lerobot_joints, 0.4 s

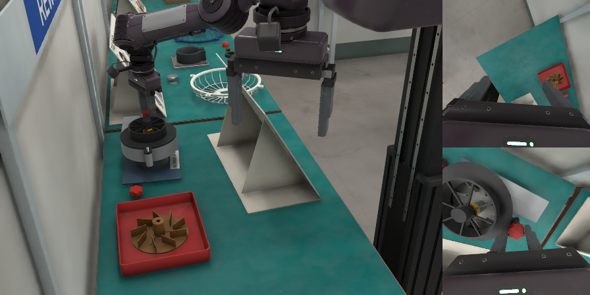R joints 43 4 60 46 69 -53 41, 464 -499 901, -1 0 -100, 38 -93 -1, 35. L joints 130 62 -124 136 -79 14 -145, 344 237 1208, 0 0 -100, 82 -57 0, 110. Torso joints 945. Base. Camera 562 795 1514, -20 -84 -50, -97 26 -4
{"right_j1.pos": 43.4, "right_j2.pos": 4.4, "right_j3.pos": 60.0, "right_j4.pos": 46.0, "right_j5.pos": 69.0, "right_j6.pos": -52.6, "right_j7.pos": 40.9, "right_grip.pos": 32, "left_j1.pos": 130.3, "left_j2.pos": 62.2, "left_j3.pos": -123.7, "left_j4.pos": 136.3, "left_j5.pos": -79.1, "left_j6.pos": 14.0, "left_j7.pos": -144.9, "left_grip.pos": 100, "t1.pos": 945.5, "forward.pos": 0.0, "left.pos": 0.0, "turn_left.pos": 0.0}

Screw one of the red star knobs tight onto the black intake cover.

{"right_j1.pos": 49.5, "right_j2.pos": 3.6, "right_j3.pos": 73.8, "right_j4.pos": 46.4, "right_j5.pos": 69.7, "right_j6.pos": -40.3, "right_j7.pos": 78.0, "right_grip.pos": 0, "left_j1.pos": 130.3, "left_j2.pos": 62.2, "left_j3.pos": -123.6, "left_j4.pos": 136.3, "left_j5.pos": -79.1, "left_j6.pos": 14.1, "left_j7.pos": -144.9, "left_grip.pos": 100, "t1.pos": 945.3, "forward.pos": 0.1, "left.pos": 0.1, "turn_left.pos": 0.0}
